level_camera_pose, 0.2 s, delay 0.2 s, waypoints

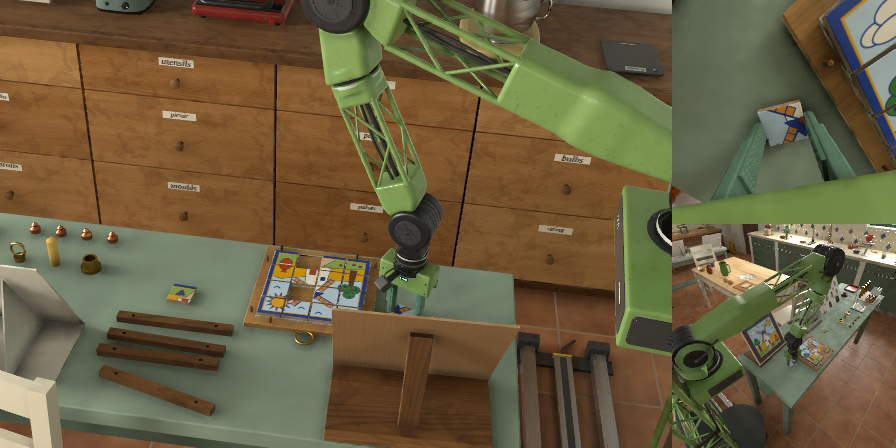R 202 1252 1398, 0 100 0, -86 0 51, 49. Base. Camera 1262, 3 59 81, 100 -5 0
R550813600500600500414500551049 B500500500

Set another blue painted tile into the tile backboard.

R550809600500600500413500550043
